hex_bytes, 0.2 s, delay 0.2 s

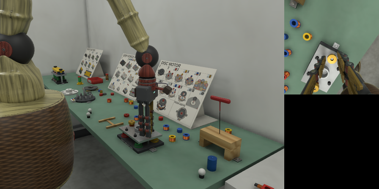R 17 372 804, 0 100 0, -43 0 -90, 37. Base. Camera 449, 0 28 96, 100 1 0

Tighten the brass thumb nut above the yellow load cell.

8047FF7FD8008037D2B8F800800800
